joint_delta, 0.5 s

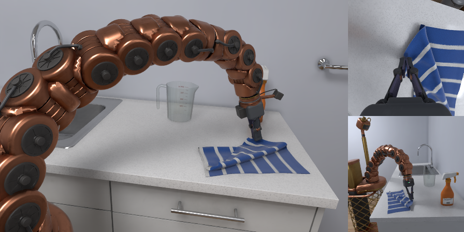R joints 21 17 18 11 -30 21 27, 530 -542 946, 14 -32 -94, -94 -33 -2, 3. Torso joints 553. Camera -277 -361 1313, 92 12 -37, 14 -99 4

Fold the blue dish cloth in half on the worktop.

R520474535509537496381503
